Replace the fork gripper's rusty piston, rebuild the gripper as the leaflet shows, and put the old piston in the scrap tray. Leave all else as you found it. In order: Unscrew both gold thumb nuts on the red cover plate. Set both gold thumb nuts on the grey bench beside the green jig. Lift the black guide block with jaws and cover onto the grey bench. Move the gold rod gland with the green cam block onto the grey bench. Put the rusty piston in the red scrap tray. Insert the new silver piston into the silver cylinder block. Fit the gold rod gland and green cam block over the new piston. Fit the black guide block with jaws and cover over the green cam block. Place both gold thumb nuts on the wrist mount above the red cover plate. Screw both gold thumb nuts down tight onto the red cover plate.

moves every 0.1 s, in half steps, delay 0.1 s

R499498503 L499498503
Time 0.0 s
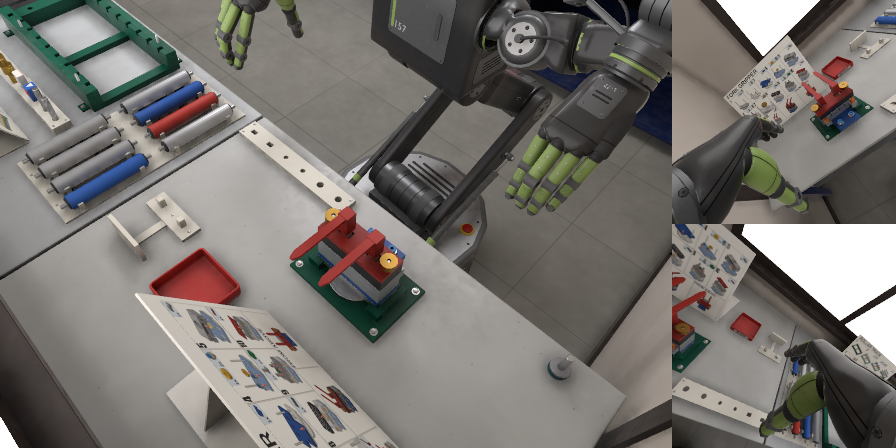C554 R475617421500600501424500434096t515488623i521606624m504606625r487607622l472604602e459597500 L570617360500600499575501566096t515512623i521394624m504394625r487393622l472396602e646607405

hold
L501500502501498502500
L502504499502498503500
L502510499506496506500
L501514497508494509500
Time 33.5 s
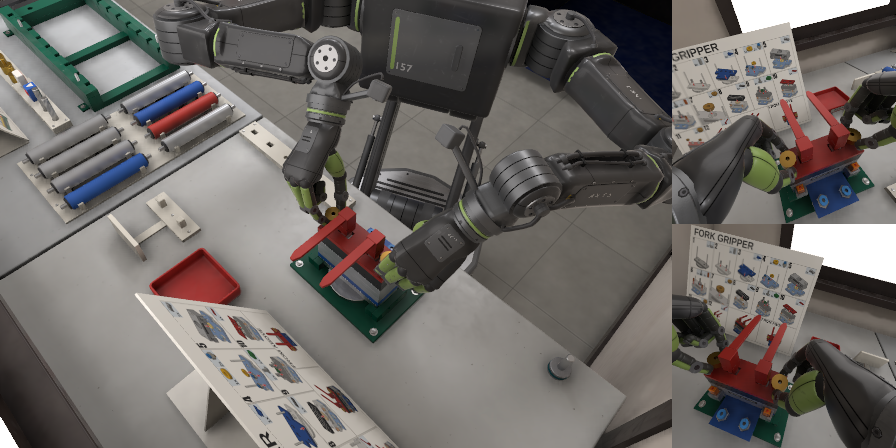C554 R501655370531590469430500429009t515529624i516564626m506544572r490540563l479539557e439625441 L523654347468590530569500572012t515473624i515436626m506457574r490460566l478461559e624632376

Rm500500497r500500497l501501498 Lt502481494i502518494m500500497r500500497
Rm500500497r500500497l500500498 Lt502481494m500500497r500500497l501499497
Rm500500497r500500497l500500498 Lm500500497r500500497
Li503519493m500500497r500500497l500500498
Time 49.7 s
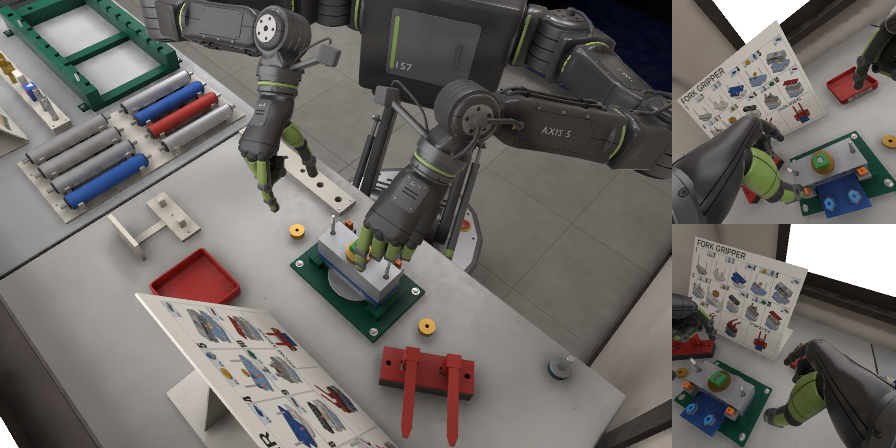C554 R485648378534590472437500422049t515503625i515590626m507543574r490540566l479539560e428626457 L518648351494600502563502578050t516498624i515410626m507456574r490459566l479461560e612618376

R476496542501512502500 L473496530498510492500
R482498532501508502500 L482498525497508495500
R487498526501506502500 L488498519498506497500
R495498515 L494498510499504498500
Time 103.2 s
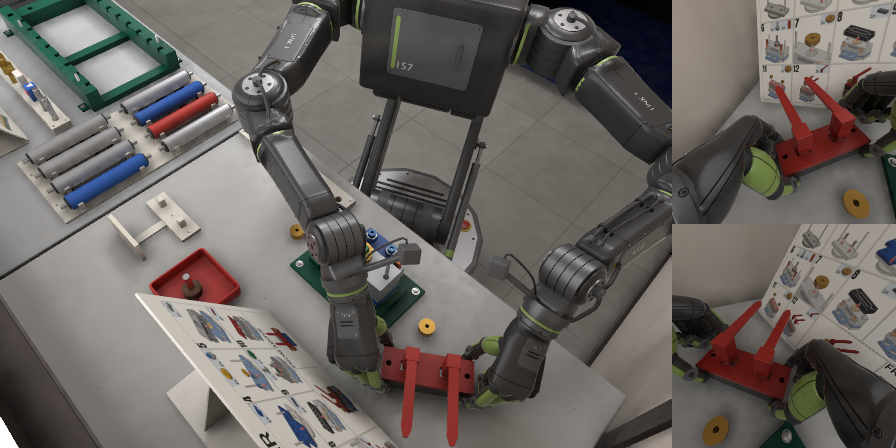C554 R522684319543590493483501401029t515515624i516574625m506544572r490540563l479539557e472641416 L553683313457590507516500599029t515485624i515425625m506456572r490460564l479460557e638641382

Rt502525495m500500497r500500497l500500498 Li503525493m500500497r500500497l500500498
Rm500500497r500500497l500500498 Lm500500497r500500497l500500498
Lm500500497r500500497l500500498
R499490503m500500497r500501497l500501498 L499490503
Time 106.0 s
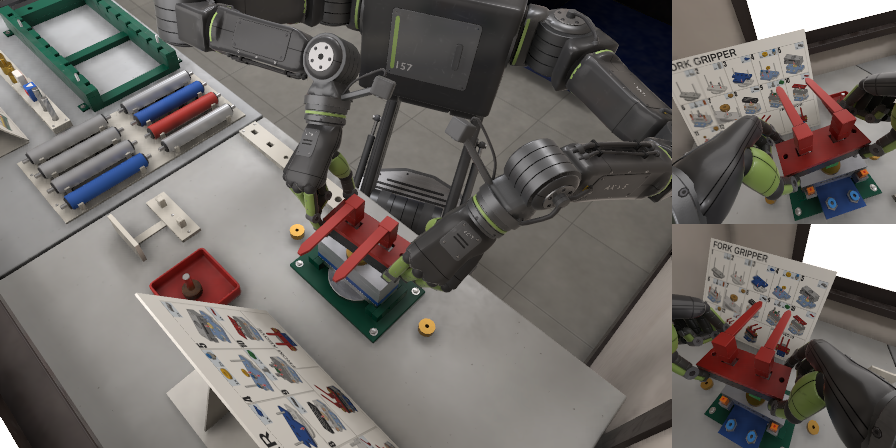C554 R502650365533590471434500425029t515515624i515574626m506545563r490542556l478542551e440615442 L525648345467590529566500575029t515485624i516426625m506455563r490457556l478458551e624629377

R493496523502506499500 L489496516500508500500
R495496515503504501500 L493496511
R498496508 L497494506500502500500
hold
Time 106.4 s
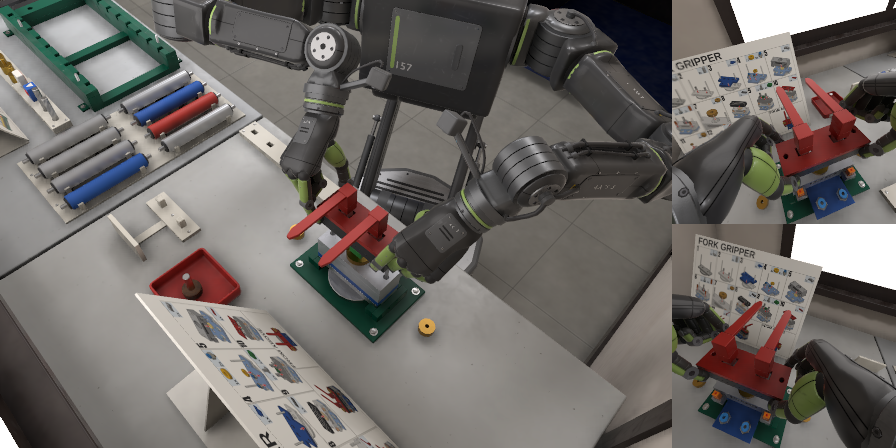C554 R500650369531590470430500429029t515515624i515574626m506545563r490542556l478542551e439615443 L523648348469590530569500572029t515485624i516426625m506455563r490457556l478458551e622629376

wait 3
L503496501
R502496503
hold
hold
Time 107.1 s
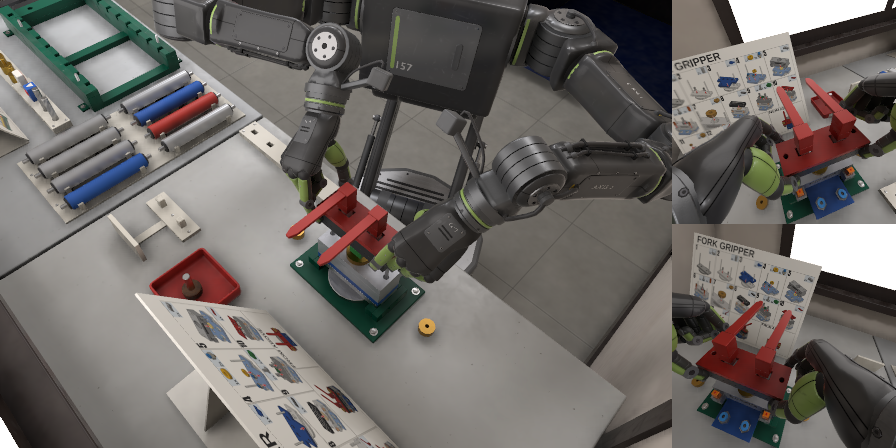C554 R501650369531590470430500429029t515515624i515574626m506545563r490542556l478542551e439615443 L523648348469590531570500572029t515485624i516426625m506455563r490457556l478458551e623629376

hold
L501498502
R501498502 L503500501
R500500500 L503504501
R499504503 L501504502t503474495
R499506503 L502506503
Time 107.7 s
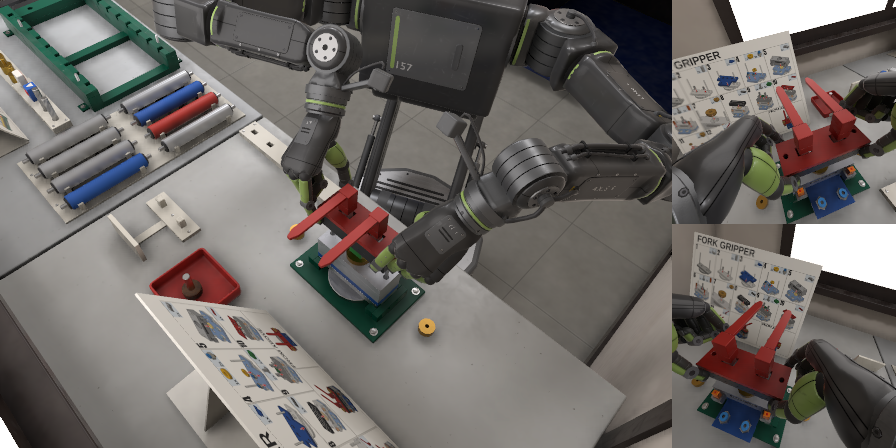C554 R501651369531590470430500428029t515515624i515574626m506545563r490542556l478542551e439615443 L523650347469590531570500572029t516485624i516426625m506455563r490457556l478458551e623630376

R499508503 L502506503
R499506503 L501506502
R499506503 L501506502
R500506504 L501506502
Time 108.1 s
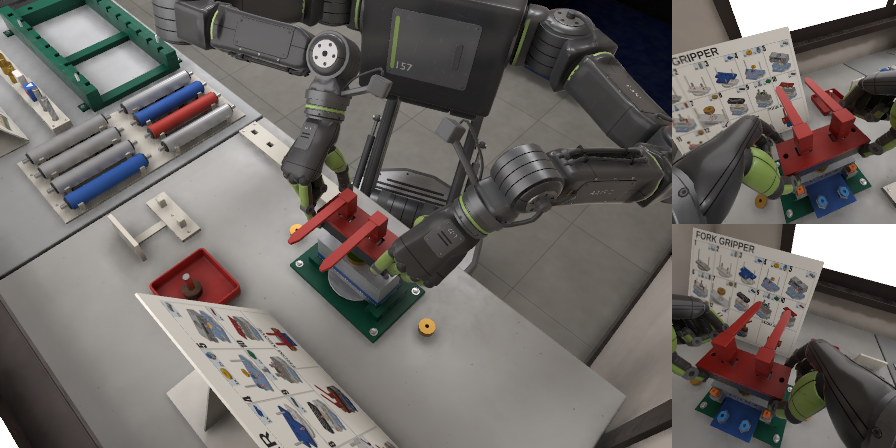C554 R501653369531590470430501429029t515515624i515574626m506545563r490542556l478542551e439616443 L523652347469590530570500572029t516485625i516426625m506455563r490457556l478458551e623631376

R502506503 L501506502
R501506502 L501506502
R499508503 L501506502
R499506503 L499506503
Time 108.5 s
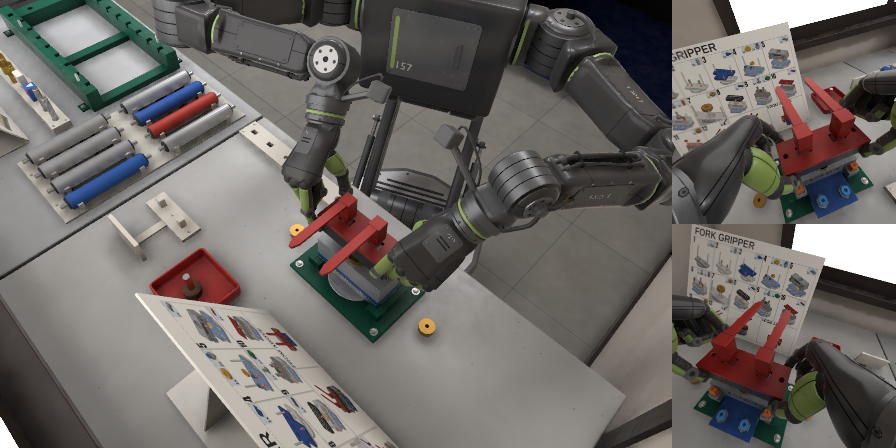C554 R501656369531590470430500428029t515515624i515574626m506545563r490542556l478542551e439618443 L523654347469590531570500572029t516485625i516426625m506455563r490457556l478458551e624633376

R499506503 L499506503
R500506504 L501506502
R502506503 L502506503
R501504502t501525495i503475493r500501500 L501502502
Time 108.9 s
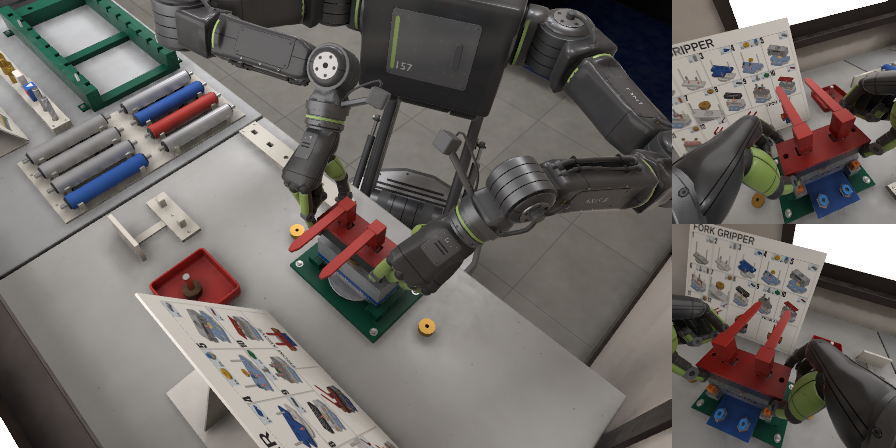C554 R501658369531590470430501428029t515515624i515574626m506545563r490542556l478542551e438619443 L523657347469590531570500572029t516485625i516426625m506455563r490457556l478458551e624634376

L501498502
hold
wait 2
R500498504 L499496503
R500500504 L499500503
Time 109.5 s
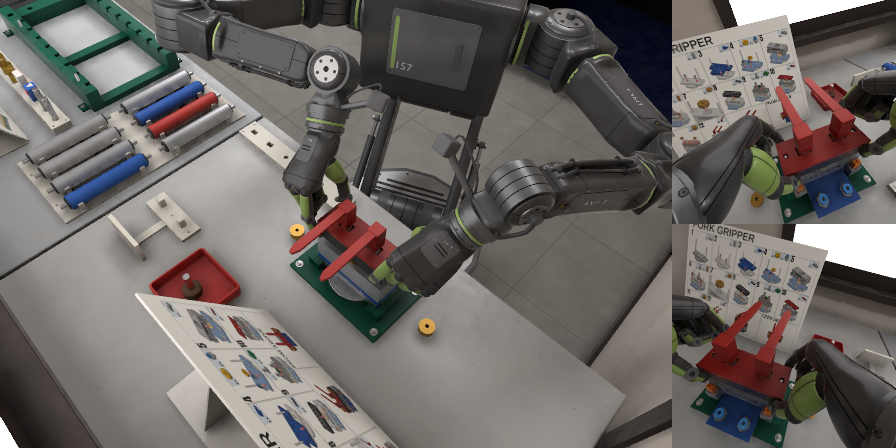C554 R501659369531590470430501428029t514515624i515574625m506545563r490543556l478542551e438619442 L523658347469590531570500572029t516485625i516426625m506455563r490457556l478458551e624634376

R499502503 L499504503
R499504503 L501506502
R499506503 L501506502
R500508504 L501506502
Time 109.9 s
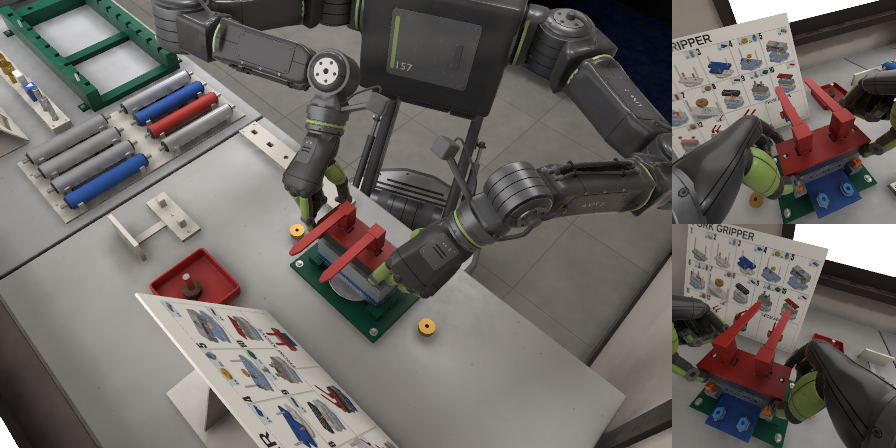C554 R501661369531590470430500428029t514515624i515574625m506545563r490543556l478542551e438620442 L523659348469590531570500572029t516485625i516426625m506455563r490457556l478458551e624635376

R500506504 L501506502
R501508502 L501510502
R499496503 L501496502500500500500
Lt501475494
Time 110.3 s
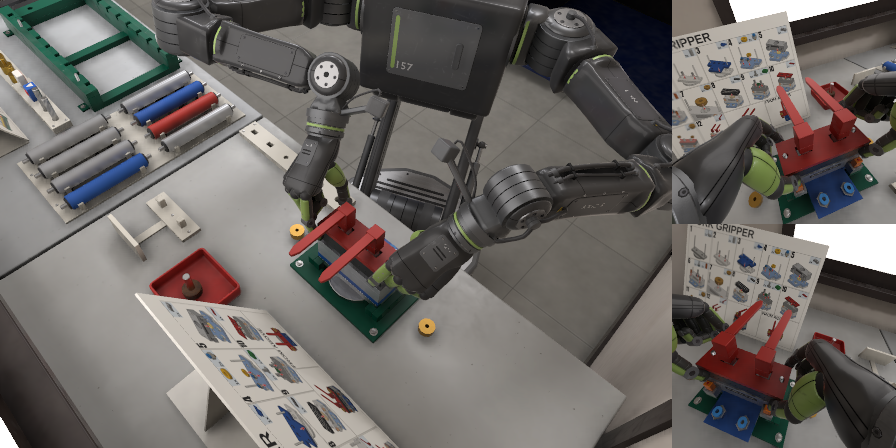C554 R501662369531590470430500428029t515515624i515574625m506545563r490543556l478542551e438621442 L523660347468590530570500572029t517485625i516426625m506455563r490457556l478458551e624636376

hold
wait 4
R499498503 L501500502
R499500503 L501502502
R499504503 L499506503
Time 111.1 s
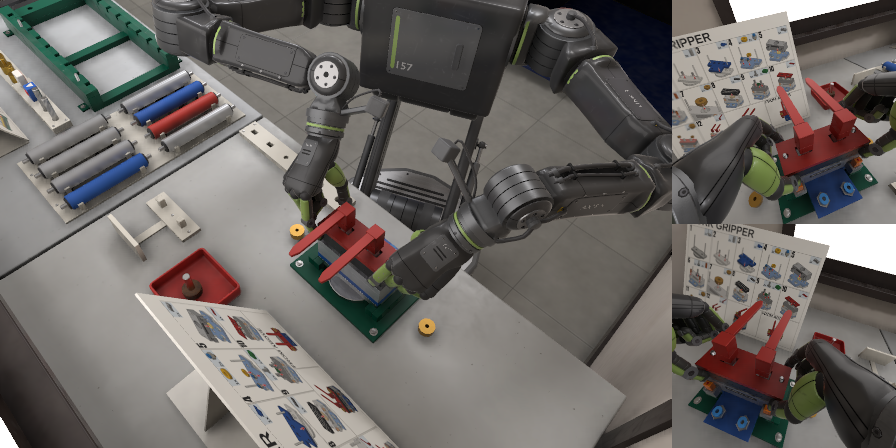C554 R501662369531590470430500428029t515515624i515574625m506545563r490543556l478542551e438621442 L523660348469590530570500572029t517485624i516426625m506455563r490457556l478458551e625636376

R499508503 L499510503
R499512503 L501514502
R498494501 L500496500
hold
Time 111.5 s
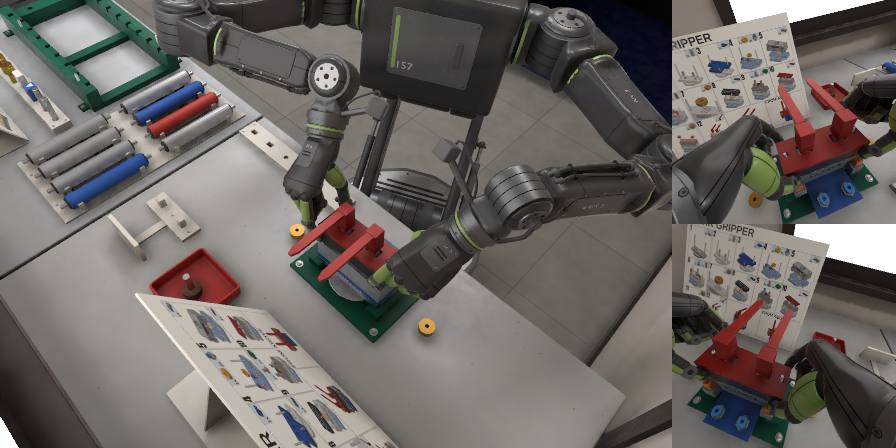C554 R501663369531590470430500428029t515515624i515574625m506545563r490543556l478542551e438621442 L523660347468590530570501572029t517485624i516426625m506455563r490457556l478458551e625636376

hold
hold
hold
R500494504
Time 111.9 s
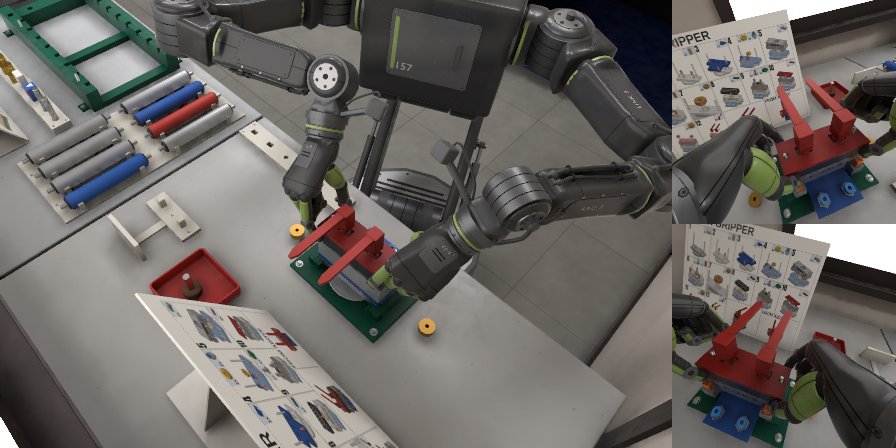C554 R501662369531590470430501428029t515515624i515574625m506545563r490543556l478542551e438621442 L523660347469590530570500572029t516485624i516426625m506455563r490457556l478458551e624636376

hold
L501494502
R501490502 L501490502
R501484502 L501484502
R500480504 L501480502
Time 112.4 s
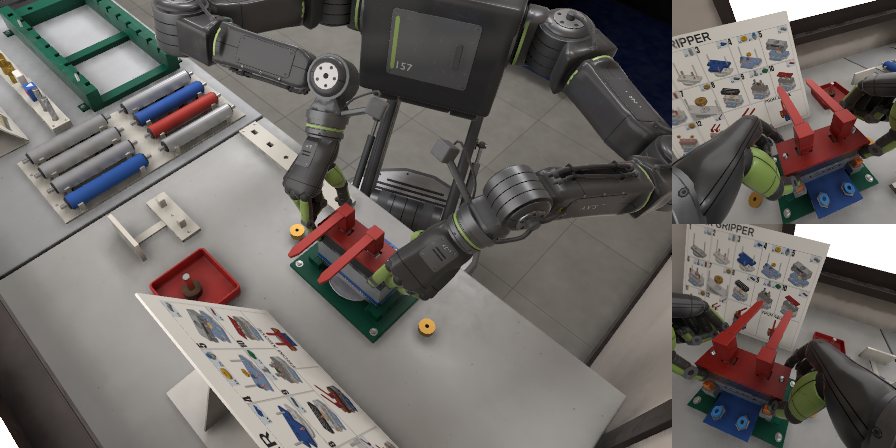C554 R501662369531590470430501428029t515515624i515574625m506545563r490543556l478542551e438621442 L523660347469590530570500572029t516485624i516426625m506455563r490457556l478458551e624636376

R500482504 L500482504
R499488503 L499486503
L501492502
hold
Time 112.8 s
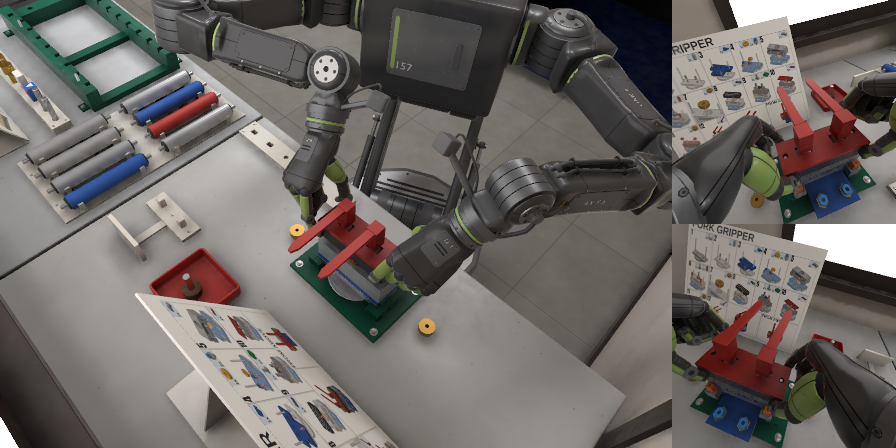C554 R501659369531590470430501428029t515515624i515574625m506545563r490543556l478542551e438620442 L523657347469590530570500572029t516485624i516426625m506455563r490457556l478458551e624635376

hold
hold
R500494504 L501500502
R500494504497500499500 L502504503
R500498504 L502506503
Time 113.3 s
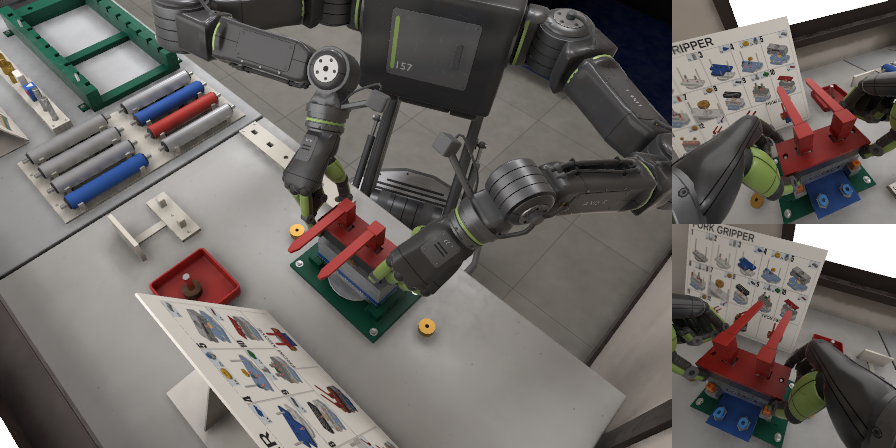C554 R501659369531590470430500429029t515515624i515574625m506545563r490543556l478542551e438620443 L523658348469590530570500572029t516485624i516426625m506455563r490457556l478458551e624635376

R500502504 L501504502
R499506503 L501506502
R499506503 L501506502
R500504504 L501504502
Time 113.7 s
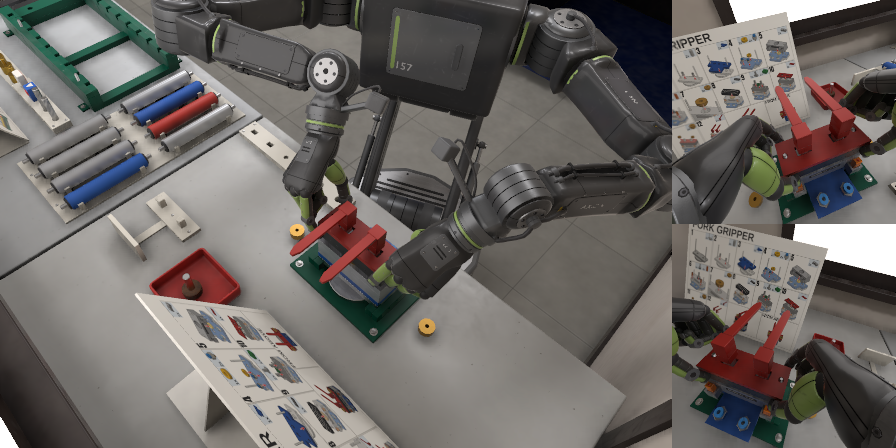C554 R501660369532590469430500428029t515515624i515574625m506545563r490543556l478542551e438620443 L523660348468590530570500572029t516485624i516426625m506455563r490457556l478458551e624636376

R499508503 L501508502
R499496503 L501496502500500500500
hold
R501496502
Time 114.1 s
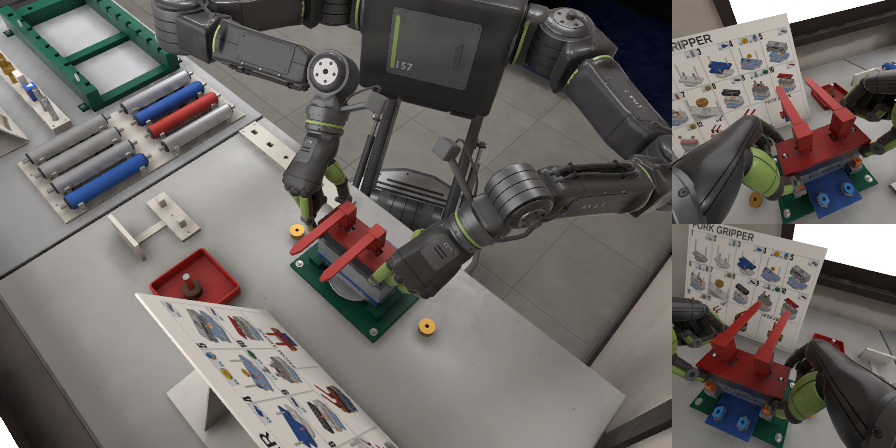C554 R501661369532590469430500428029t515515624i515574625m506545563r490543556l478542551e438621443 L523659348468590530570501572029t516485624i516426625m506455563r490457556l478458551e625636376

hold
hold
hold
R499494503 L501494502
R499492503 L501492502
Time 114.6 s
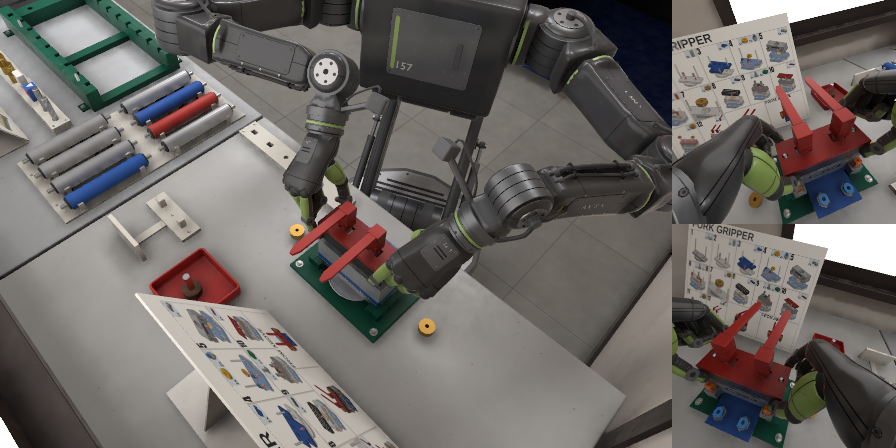C554 R501660369531590469430500428029t515515624i515574625m506545563r490543556l478542551e438621443 L523659348468590530570501572029t516485624i516426625m506455563r490457556l478458551e625636376

R499490503 L501490502499500498500
R500488504t500525494 L501488502
L501490502500500500500
hold
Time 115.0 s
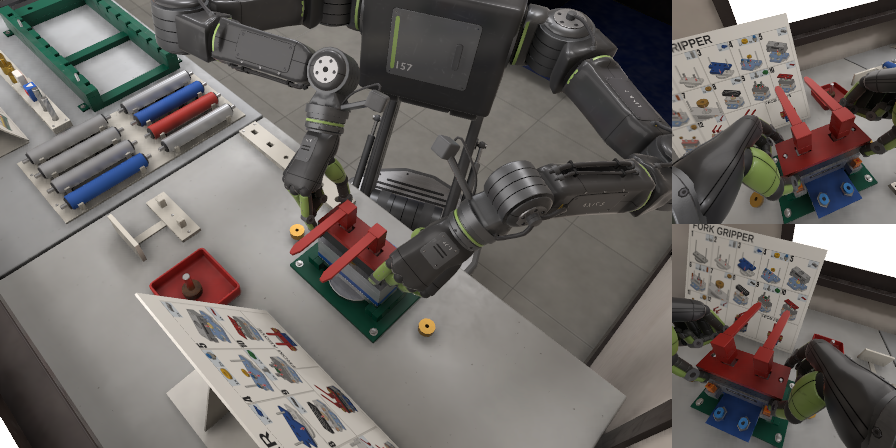C554 R501659369532590469430500429029t515515624i515574625m506545563r490543556l478542551e438620443 L523659348469590530570500572029t516485624i516426625m506455563r490457556l478458551e624635376

hold
R499496503 Lt500475495
R499498503 L501496502
R499502503 L500498500
R499504503 L500502500
R499504503 L500504500
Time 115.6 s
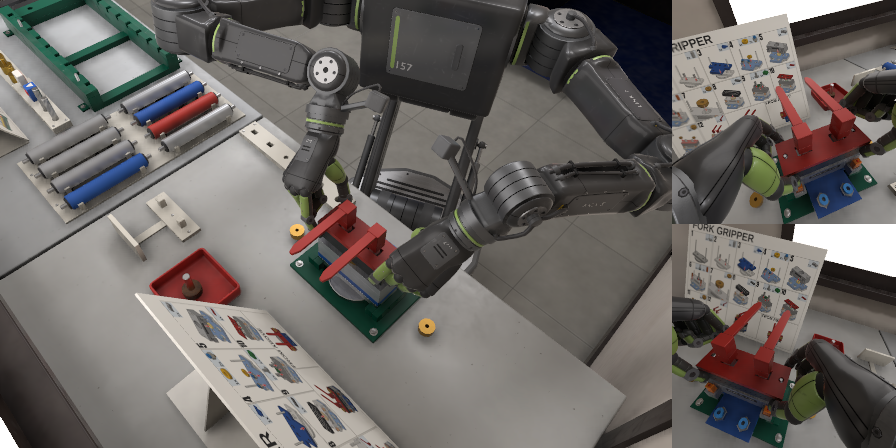C554 R501660369531590469430500429029t514515624i515574625m506545563r490543556l478542551e438620443 L523659348469590530570500572029t516485624i516426625m506455563r490457556l478458551e624636376

R499504503 L501506502
R499506503 L501504502
R499508503 L501508502
R499496503 L501496502500500500500
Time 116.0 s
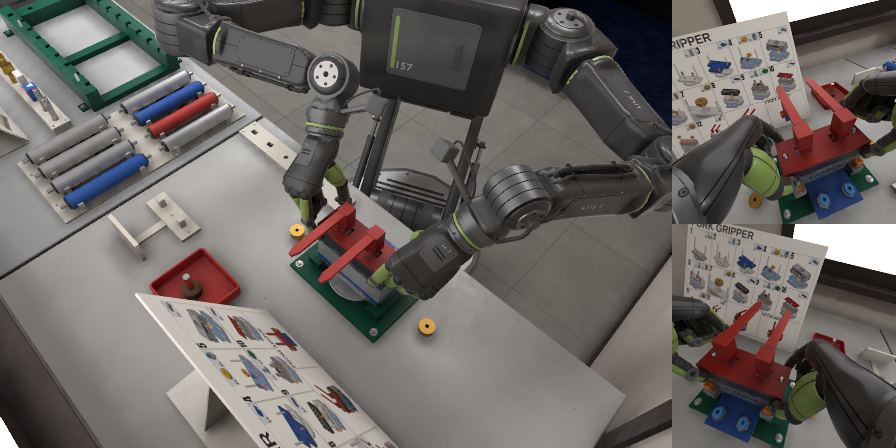C554 R501662369531590469430500429029t514515624i515574625m506545563r490543556l478542551e438622442 L523660347468590530570501572029t516485624i516426625m506455563r490457556l478458551e624637376

hold
hold
hold
hold
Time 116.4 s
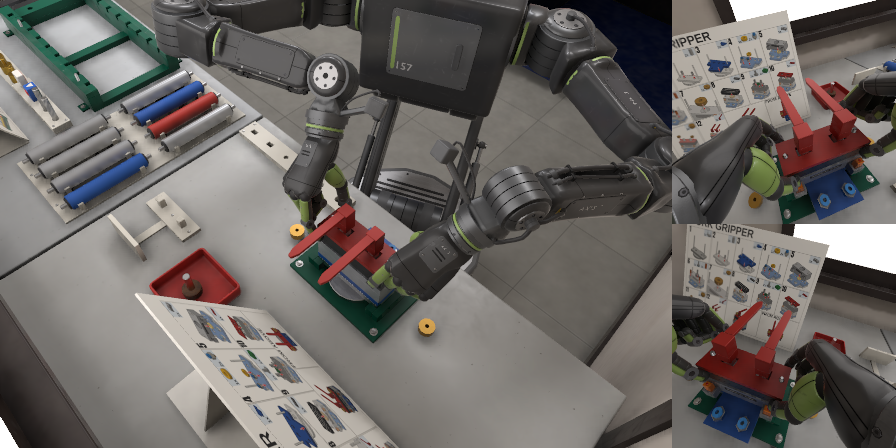C554 R501662369531590469430500429029t514515624i515574625m506545563r490543556l478542551e438621442 L523660347469590530570500572029t516485624i516426625m506455563r490457556l478458551e624637376

hold
hold
R499496503 L501496502
R499500503 L501498502
R499502503 L501502502
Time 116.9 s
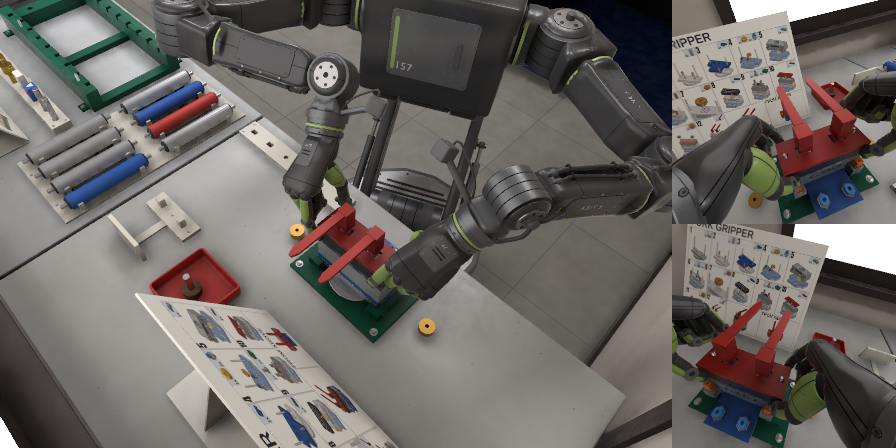C554 R501662369531590469430500429029t514515624i515574625m506545563r490543556l478542551e438621442 L523660347468590530570500572029t516485624i516426625m506455563r490457556l478458551e624637376

R499504503 L501504502
R500506504 L501506502
R500506504 L501506502
R499502503 L501502502
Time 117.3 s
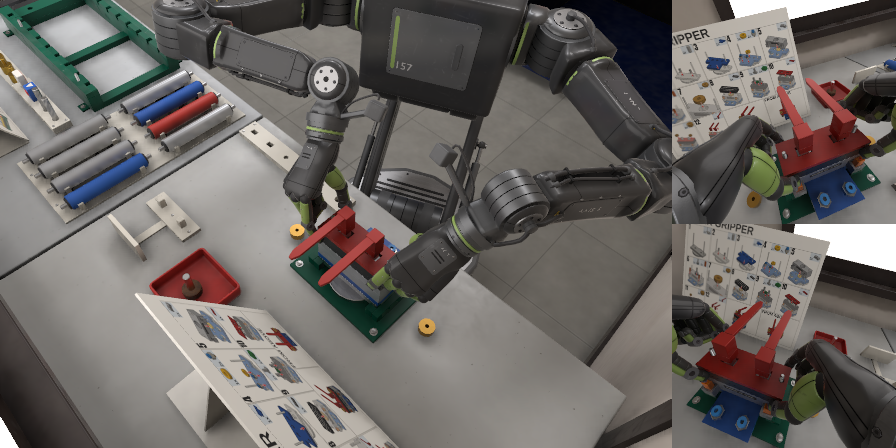C554 R501664369531590469430500429029t514515624i515574625m506545563r490543556l478542551e438622442 L523662347468590530570500572029t515485624i516426625m506455563r490457556l478458551e625638376

R499502503
R499502503501500502500
R499496503500500500500 L501496502
hold
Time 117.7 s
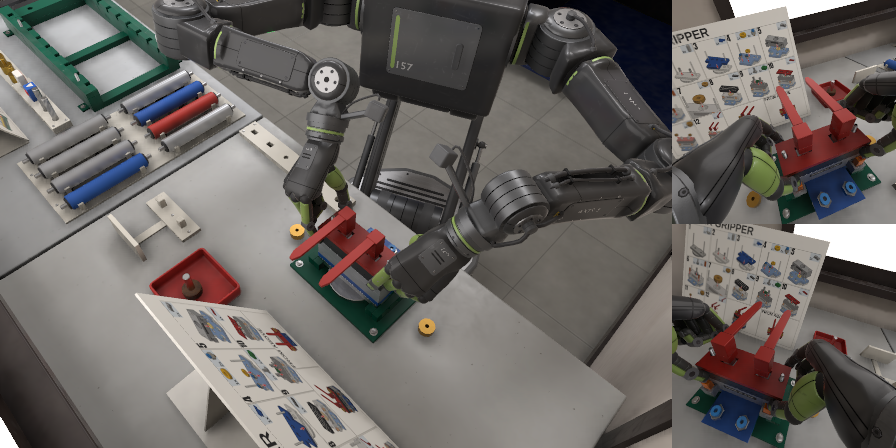C554 R501664369531590469430500429029t515515624i515574625m506545563r490543556l478542551e438623442 L523662347468590530570500572029t515485624i516426625m506455563r490457556l478458551e625638376

hold
Lt502474495
hold
hold
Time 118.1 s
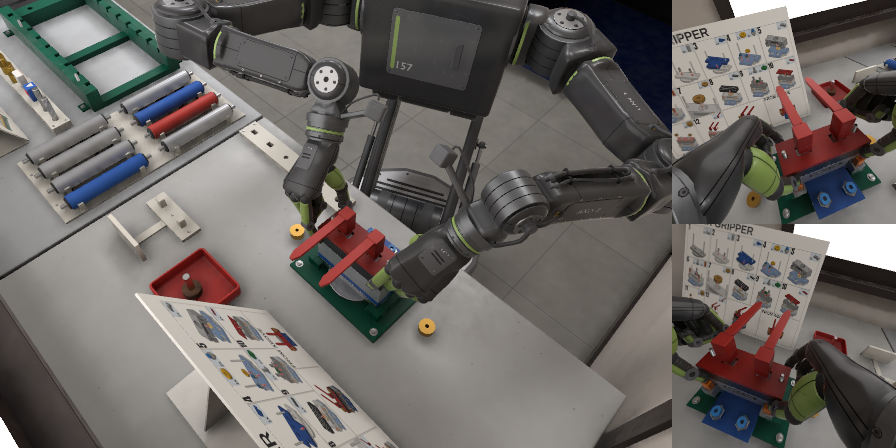C554 R501664369531590469430500429029t515515624i515574625m506545563r490543556l478542551e438623442 L523662347468590530570500572029t516485624i516426625m506455563r490457556l478458551e625638376

Rt500524495i503476494 Lt501475495i502523494
R501498502501500502500t500512499i502488498 Lt501488498i501511498
R501496502t500499500i500501500 Lt500501500i501500500
Rt500498500i500502500 L501494502t500502500i500498500
R499494505t500496500i500504500 L503494501t500504500i500496500
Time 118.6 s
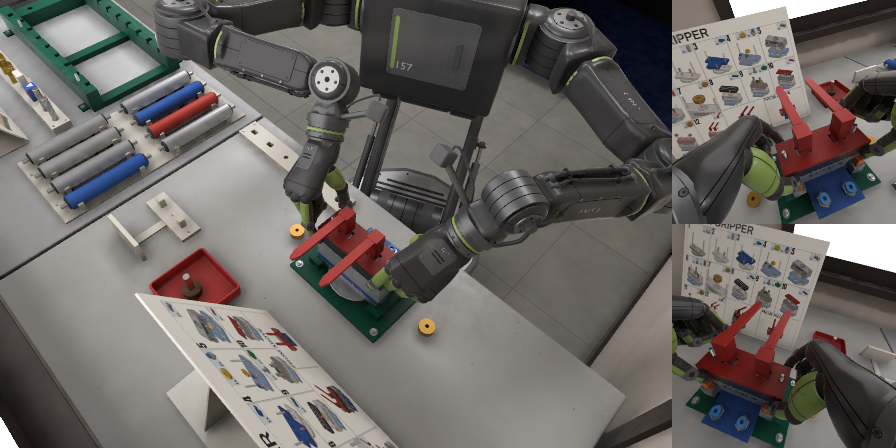C554 R501664369531590470430500429032t515513624i515576626m506545563r490543556l478542551e438622442 L523662347468590530570500572032t516487624i516424625m506455563r490457556l478458551e625638376

R488496514t500491500i500511500m500499503r500499502l500499502 L514496489t500508500i500490500m500501503r500502502l500501502
R474500527t500494500m500499507r500497504l500499503 L528500477t500506500i500491500m500501507r500501504l500501503
R462502541t500498500i500506500m500499507r500498506l501498506 L542500466t500503500m500502507r501503505l501502506
R453504546i500501500m500500506r500499504l500499504 L550502459t499499500m500500506r500501506l501500504
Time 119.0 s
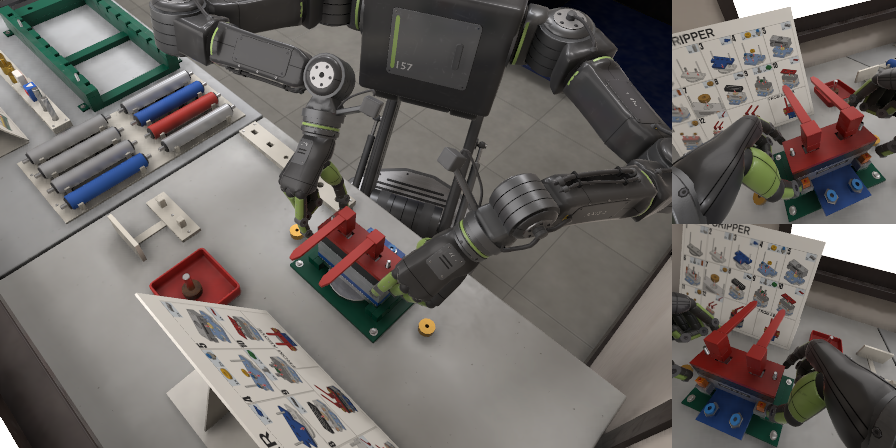C554 R497664373531590469430500429043t515506624i515586626m506544568r490540559l478541553e434623448 L527662344468590530570501572042t516493624i516415625m506457568r490459559l478460553e627638377

R454520541i500499500m500500504l500500503 L550518463m500500505r500500504l501500502
R462538530m500500503r500500502l500500502 L544538472m500499503r500499503l500500502
R472544516 L534544482r500500502
R480542509r500500502 L523542491m500500501r500500502l500500502
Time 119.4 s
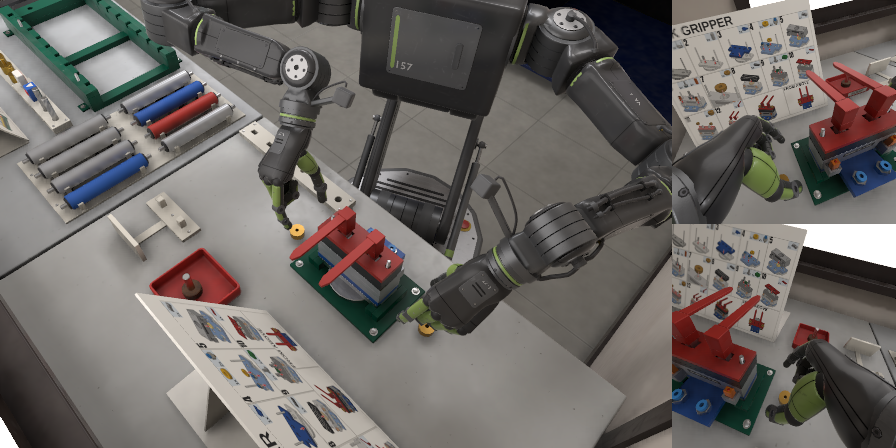C554 R488670381531590469430500429042t515507624i515586626m506543574r490540563l478540558e428628459 L537668336468590530570500572042t515492624i516414625m506457574r490459564l478460557e632642379

R487534505r500500502l501500501 L514534496r500500502
R491524505r500500502 L511526498
R495512503 L507512500l501501501
R499504503l500499501
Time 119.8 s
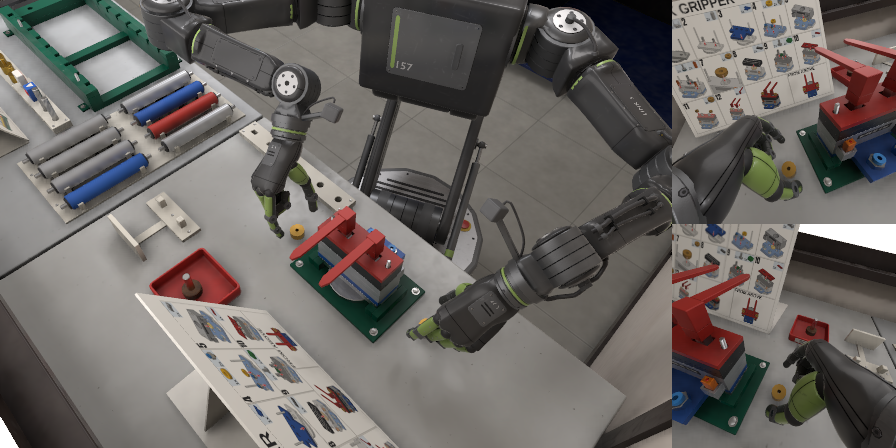C554 R485677382531590470430500429042t515507624i515586626m506543574r490540565l479540559e426631461 L540675335469590530570500572042t515492624i516414625m506457574r490459566l478460559e634645380

hold
R501498502
Rt500505500i500495500 L501500502t500495500i499507500
R501506502t500511500i500489500 L501508502t500489500i499513500
